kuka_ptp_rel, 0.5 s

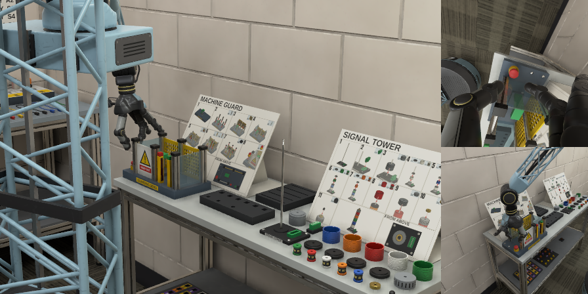R joints -34 87 -10 50 6 45 35, 800 395 131, 2 -10 -100, 99 -11 3, 41, tips 0 -33 175, 30 120 161, 0 31 178, -30 124 158. Torso joints 849. Camera -1179 -1018 802, 85 45 -28, 47 -88 0

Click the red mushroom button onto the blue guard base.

PTP_REL {A1 -0.47, A2 -7.97, A3 -0.05, A4 7.21, A5 -0.30, A6 0.79, A7 -0.59}
GRIP(41.3)
SET_index({index_x 0.0, index_y 1.3, index_z -1.1})
SET_ring({ring_x 0.0, ring_y 1.3, ring_z -0.8})
